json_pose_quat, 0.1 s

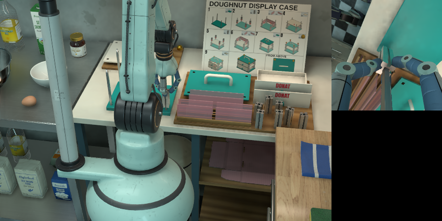R 311 -16 102, 2 1 -100, 100 -1 2, 19, tips 0 -15 144, 17 8 145, -17 9 145. Base. Camera -1046 -285 1088, 77 16 -61, 17 -98 -3
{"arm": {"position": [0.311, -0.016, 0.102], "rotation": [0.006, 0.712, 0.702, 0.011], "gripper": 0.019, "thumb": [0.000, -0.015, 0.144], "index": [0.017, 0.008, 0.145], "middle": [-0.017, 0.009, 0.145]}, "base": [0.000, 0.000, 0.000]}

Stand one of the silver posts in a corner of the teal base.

{"arm": {"position": [0.310, -0.015, 0.099], "gripper": 0.004, "thumb": [0.000, -0.008, 0.141], "index": [-0.008, 0.003, 0.131], "middle": [0.010, 0.002, 0.129]}}
